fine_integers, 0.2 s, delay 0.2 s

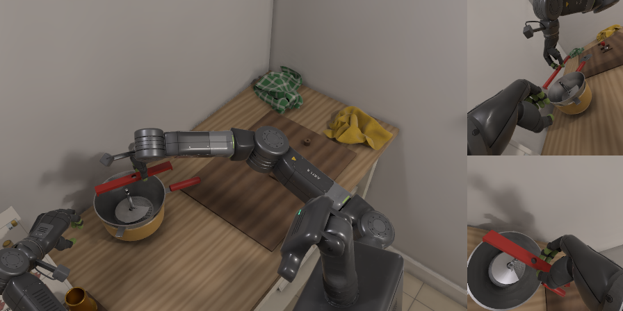R 692 -108 213, 1 1 -100, 81 -58 0, 18, tips 15 27 124, 25 61 126, 6 61 125, -10 43 56, -22 42 50. L 708 136 215, 13 -45 -88, -25 85 -47, 22, tips 15 -28 124, 21 -65 126, 4 -65 125, -12 -66 122, -28 -68 109. Base. Camera 60 468 1125, 35 -60 -72, -86 -51 0
69219,-10813,21327,-27920,-14333,-202,1847,1517,2750,12416,2469,6063,12550,620,6131,12502,-1006,4335,5556,-2186,4160,5048,70826,13643,21521,-4206,29552,-7302,2215,1514,-2802,12429,2086,-6545,12563,412,-6489,12523,-1213,-6607,12195,-2768,-6786,10946,0,0,0

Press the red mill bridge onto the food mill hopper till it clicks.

71767,-8641,19149,-28056,-14054,-484,384,1843,5075,11690,2201,4882,12167,528,5148,12084,-1019,4363,5541,-2144,4161,5043,70807,13671,21529,-4204,29551,-7324,2199,1548,-2810,12426,2087,-6608,12495,413,-6494,12521,-1214,-6602,12198,-2762,-6791,10944,1,4,-1
